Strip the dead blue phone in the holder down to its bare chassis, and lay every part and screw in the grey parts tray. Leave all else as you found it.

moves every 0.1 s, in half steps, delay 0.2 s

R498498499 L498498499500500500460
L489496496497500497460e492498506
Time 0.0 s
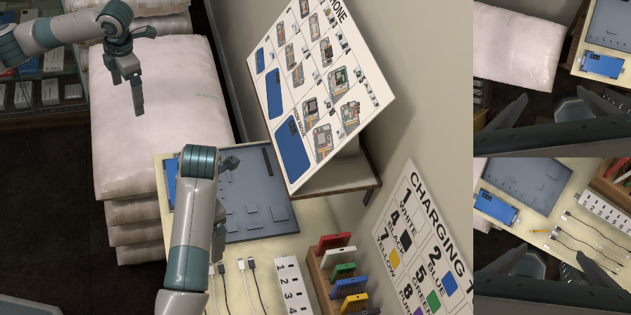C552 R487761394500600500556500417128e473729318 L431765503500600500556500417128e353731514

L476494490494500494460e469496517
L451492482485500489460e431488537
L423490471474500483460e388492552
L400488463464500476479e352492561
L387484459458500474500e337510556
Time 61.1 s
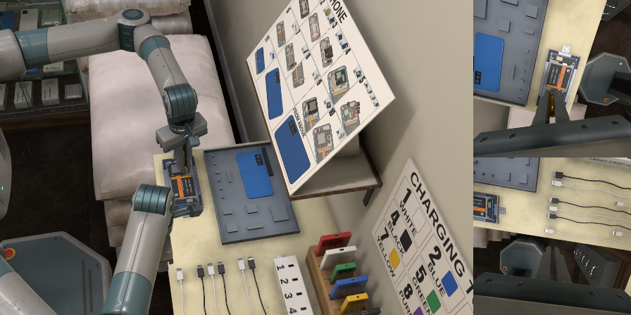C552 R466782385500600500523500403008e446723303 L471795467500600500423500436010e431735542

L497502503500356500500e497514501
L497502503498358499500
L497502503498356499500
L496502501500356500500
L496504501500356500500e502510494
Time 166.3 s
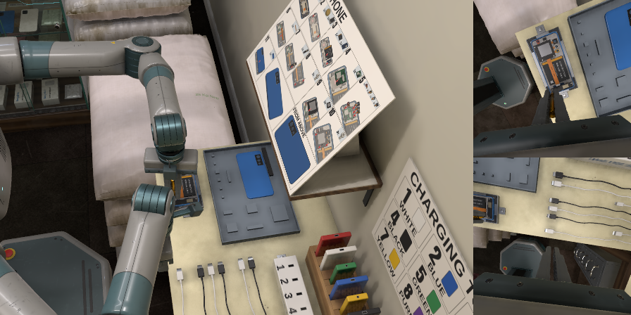C552 R466782385500600500523500403008e446723303 L466795443500600500600500500010e439743522

L497494501500592500500
L497494501501628498500
L498496499501644498500
L498496499500650500500e501482503
L498498499500652500500
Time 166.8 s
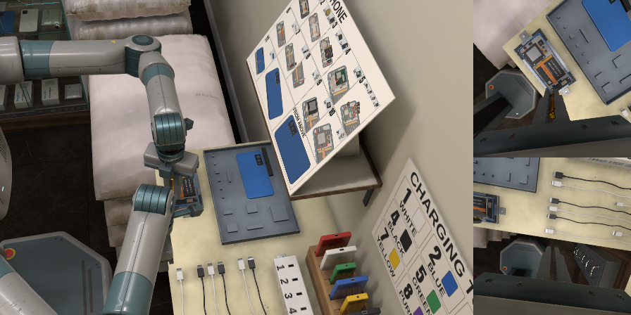C552 R466782385500600500523500403008e446723303 L467795443500600500596500472010e439742522

L498498499500652500500
L498498499500652500500
L498498499500654500500
L499498502500654500500e502482501
L499498502500654500500
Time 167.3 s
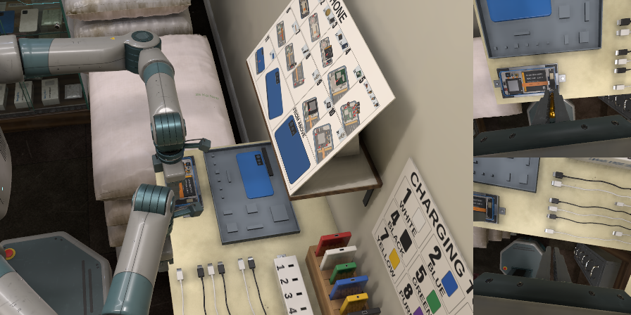C552 R466782385500600500523500403008e446723303 L467794443500600500517500401010e439739523

L497498501500652500500
L496498499500654500500
L496498501501654498500
L497498501501654498500
L497498501501654498500
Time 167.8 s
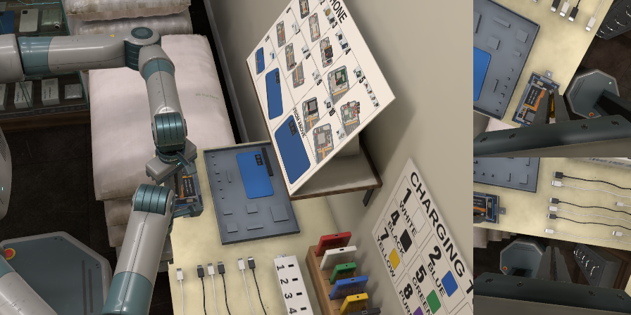C552 R466782385500600500523500403008e446723303 L467794443500600500424500435010e439736523

L497498501500654500500
L497498501500654500500e500490500
L497498501500652500500
L497498503500652500500
L495500503500654500500
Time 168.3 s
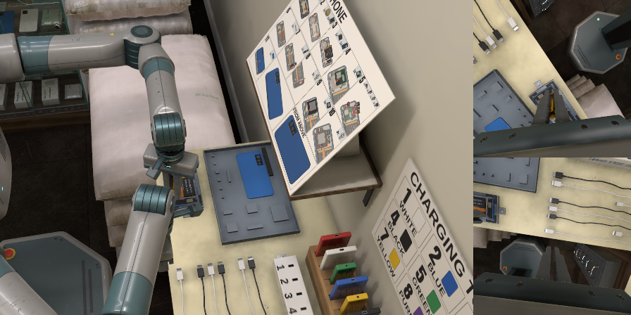C552 R466782385500600500523500403008e446723303 L467794443500600500406500534010e440734523

L497500503500654500500
L497498501498654499500
L497498501498654499500
L497498501500654500500
L497498501500654500500e502488501
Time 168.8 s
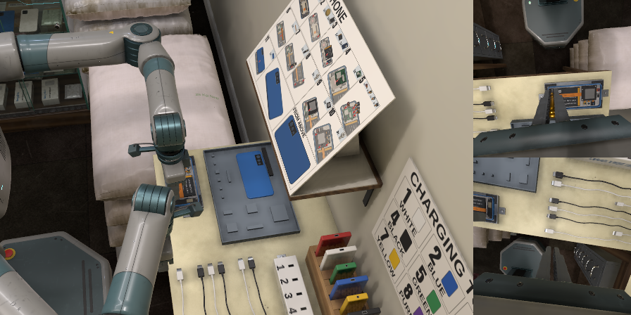C552 R466782385500600500523500403008e446722303 L466795443500600500481500598010e440733523

L497498501500654500500
L499498502500646500500
L499500502500606500500
L499502504500554500500
L497502501500480500500
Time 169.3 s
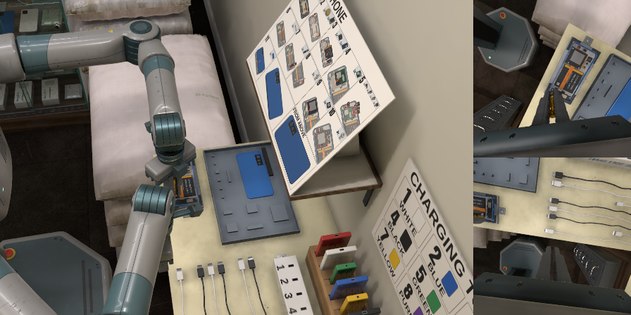C552 R466782385500600500523500403008e446724303 L466795443500600500575500566010e440731523

L497502501500418500500
L497500501500376500500
L496500501500356500500e498506499
L496502499498350499500
L496502499498348499500
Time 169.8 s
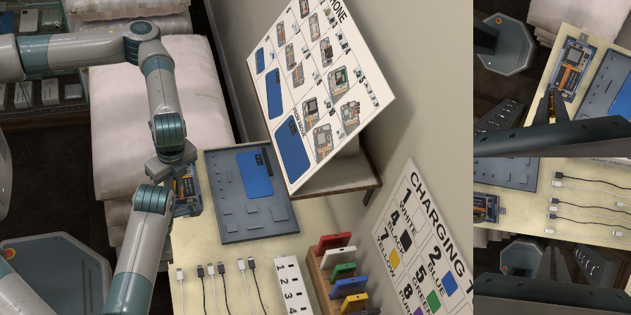C552 R466782385500600500523500403008e446724303 L467795443500600500568500573010e440732523

L498502499500346500500
L498502499500346500500e501510496
L498502499500346500500
L498502499500346500500
L498502499500346500500
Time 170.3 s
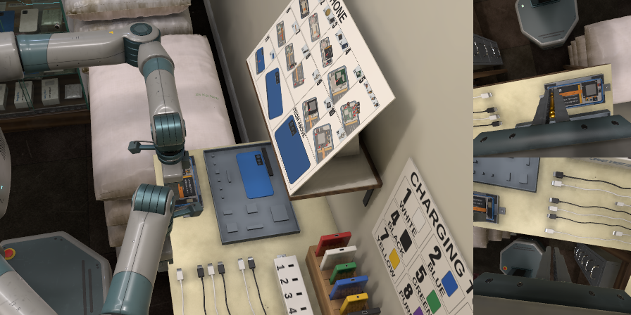C552 R466782385500600500523500403008e446723303 L466795443500600500472500596010e440733523

L498502499498346499500
L498502499498346499500e499514497
L498502499498346499500
L498502499498346499500
L497502501500346500500e501510498
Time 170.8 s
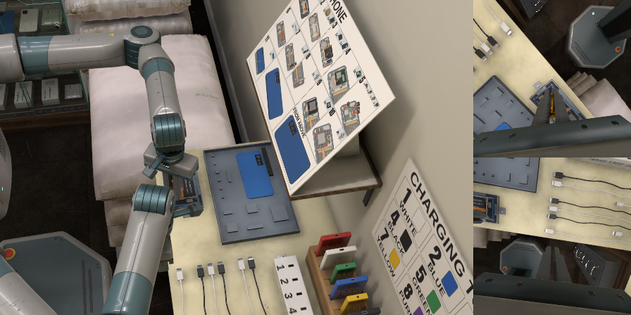C552 R466782385500600500523500403008e446723303 L467795443500600500403500524010e440735523

L498502499499346502500
L498502499499346502500
L498502499498346499500
L497502501498346499500
L497502501498346499500
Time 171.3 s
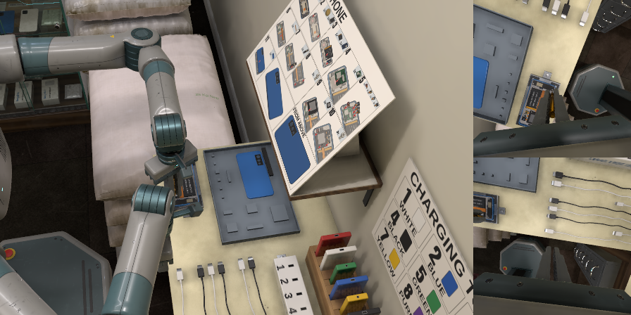C552 R466782385500600500523500403008e446723303 L467795443500600500431500428010e440737522

L497502501498346499500
L497502501498346499500
L497502501500346500500e499514496
L497502501498346499500
L496502501498346499500
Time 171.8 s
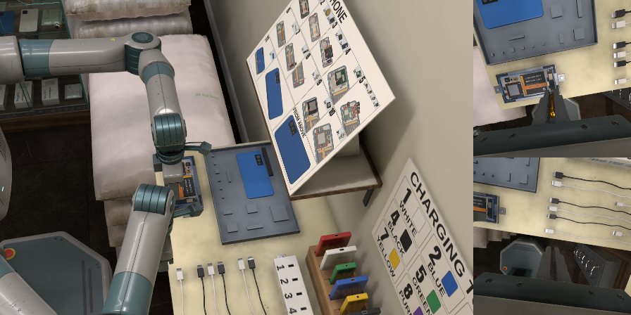C552 R466782385500600500523500403008e446723303 L467795443500600500527500404010e439740522

L496502501498346499500
L496502501498354499500
L496502501498394499500
L498502499500438500500
hold
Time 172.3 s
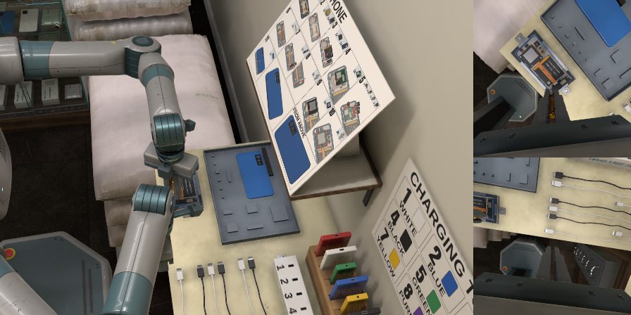C552 R466782385500600500523500403008e446723303 L467795443500600500597500475010e439743522

L498502499
hold
L497502501498500499500
L497500501
L497498501e501486504
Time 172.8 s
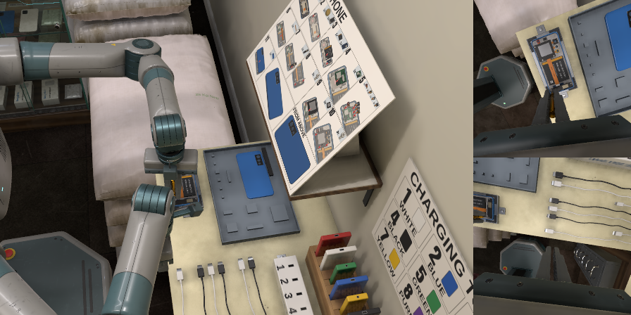C552 R466782385500600500523500403008e446723303 L467795443500600501600500502010e439744521

L497494501500508500500e503472505
L497492501500548500500e504458508
L497492501500592500500e504460506
L497494501500628500500
L497498501500644500500
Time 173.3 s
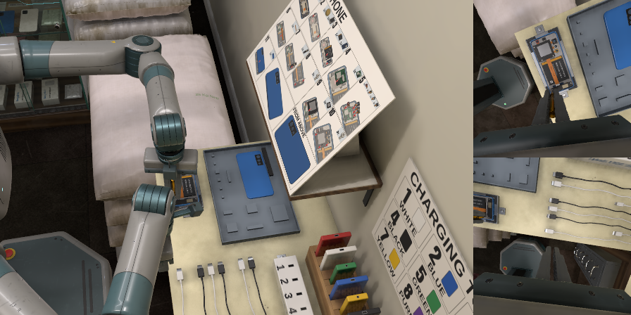C552 R466782385500600500523500403008e446723303 L467795443500600500600500496010e439741522

L498498499500650500500
L500498500500652500500
L500498500500654500500
L498498499500654500500e501488498
L497498501500654500500
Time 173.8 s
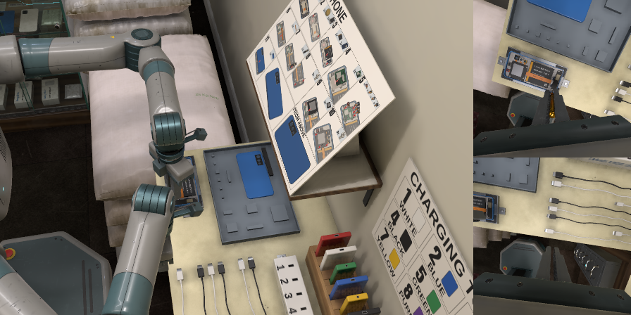C552 R466782385500600500523500403008e446723303 L467794443501600500557500418010e439737523

L497498501500654500500
L497500501500654500500
L497498501500654500500
L498498499501654498500
L498498499501654498500e503484499
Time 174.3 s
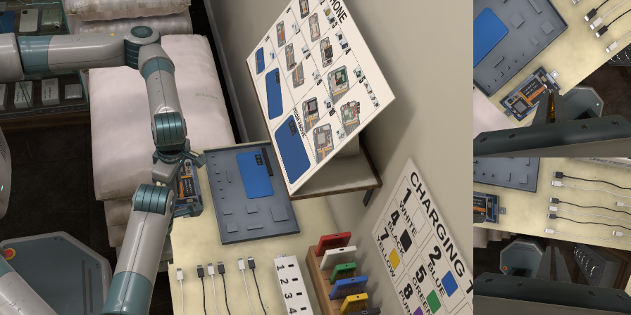C552 R466782385500600500523500403008e446723303 L467794443500600500457500410010e439735523

L496498499501654498500
L496498501500654500500
L496498501500654500500
L495498503500654500500
L497498503500654500500
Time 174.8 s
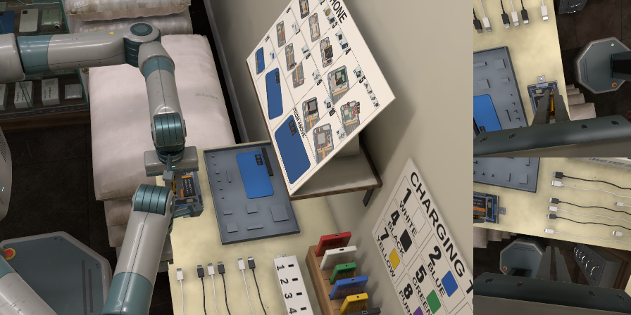C552 R466782385500600500523500403008e446723303 L467794443500600500400500492010e440733523

L497498503500654500500
L497498501500654500500e501494498
L497498501500654500500
L497498501499654497500
L497498503498654499500
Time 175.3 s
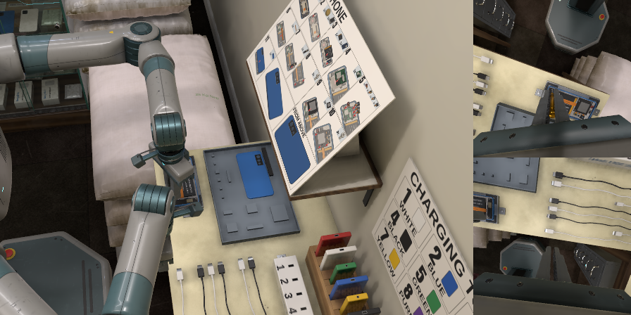C552 R466782385500600500523500403008e446723303 L466794443500600500443500582010e440732523

L497498503498654499500e499494504
L497498503500654500500
L497498501500654500500
L497498501500646500500
L499500502500606500500
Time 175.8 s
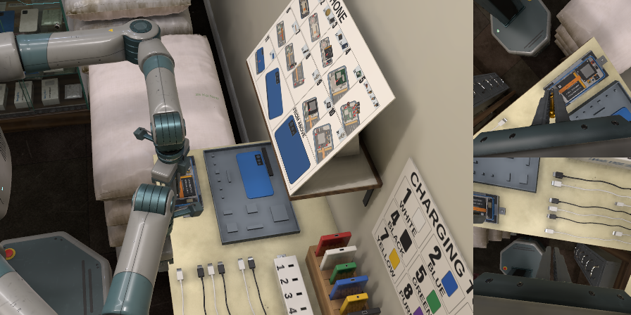C552 R466782385500600500523500403008e446723303 L466794443500600500542500591010e440730524

L499504502500554500500
L497504501500480500500
L496502501500418500500e500504500
L496500501500376500500
L496500501500356500500
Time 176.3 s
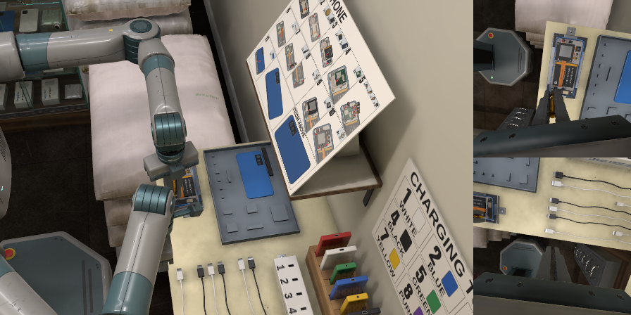C552 R466782385500600500523500403008e446723303 L466795443500600500586500550010e440730524

L497500501500350500500
L498500499500348500500
L498502499500346500500e501506496
L498502499500346500500
L498502499500346500500
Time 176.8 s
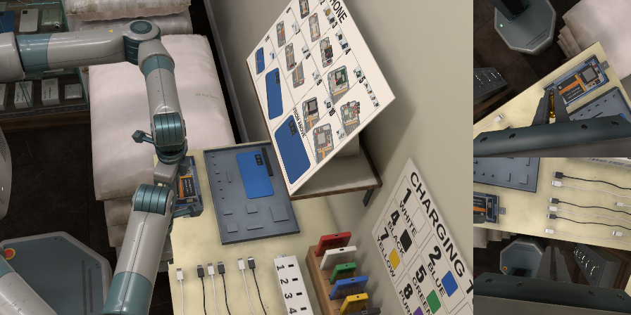C552 R466782385500600500523500403008e446723303 L466795443500600500513500599010e440731524

L498502499500346500500
L498502499500346500500
L498502499500346500500
L498500499500346500500e501506498
L498500499498346499500
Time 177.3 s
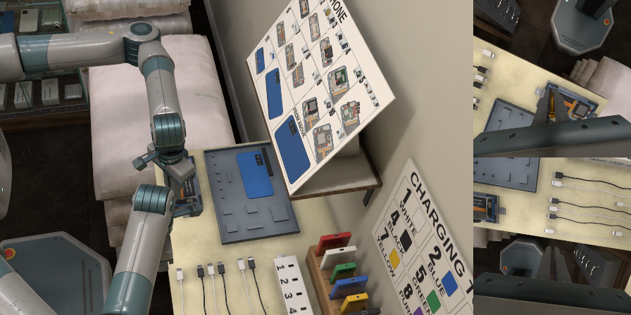C552 R466782385500600500523500403008e446723303 L466795443500600500421500561010e440733523

L498500499498346499500
L498500499498346499500
L497500501498346499500
L497500501500346500500
L497500501499346502500
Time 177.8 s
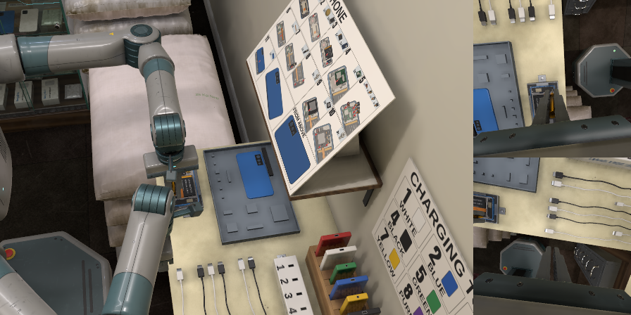C552 R466782385500600500523500403008e446724303 L467795443500600500407500462010e440734523

L497500501497346501500
L499500502498346499500e498512499
L499500502498346499500
L497500501500346500500
L497500501500346500500
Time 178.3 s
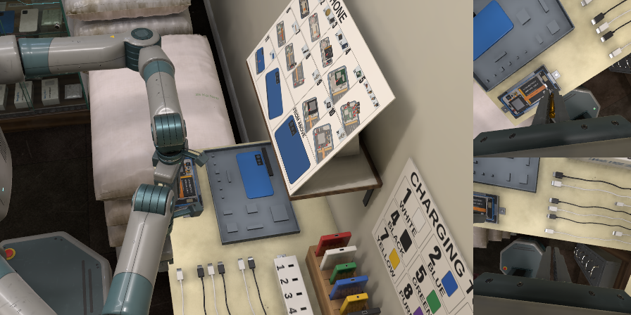C552 R466782385500600500523500403008e446723303 L467795443500600500486500401010e439737523

L496500501500346500500
L496500501498346499500e498516499
L496502501498346499500
L496502501498354499500
L496502501498392499500
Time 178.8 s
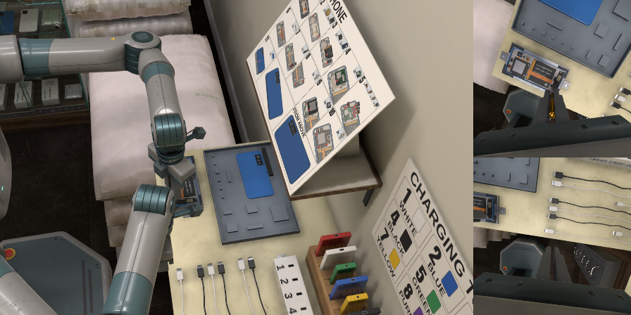C552 R466782385500600500523500403008e446723303 L467795443500600501579500438010e439739522

hold
L496502501500474500500
hold
hold
hold
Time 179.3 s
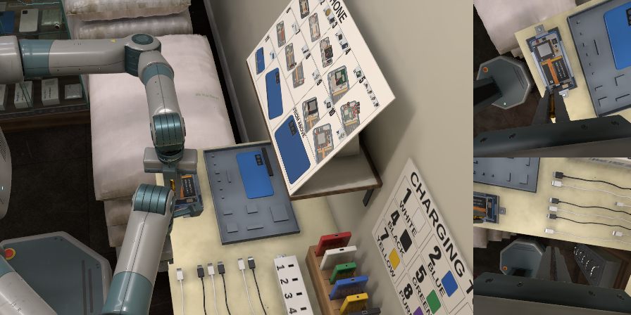C552 R466782385500600500523500403008e446723303 L467795443501600500600499501010e439741522

L497498501
L497494501499508502500
L497494501499544502500
L500494500500586500500
L500494500500620500500e502484501
L498496499500636500500
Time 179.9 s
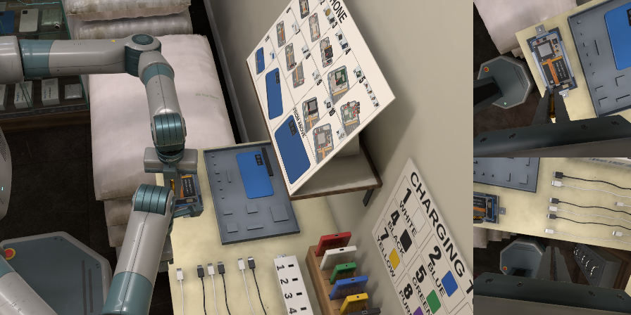C552 R466782385500600500523500403008e446723303 L467795443500600500600500497010e439741522

L498498499500642500500
L498498499500642500500
L498498499500642500500e502484501
L497496501500644500500
L497496501500644500500
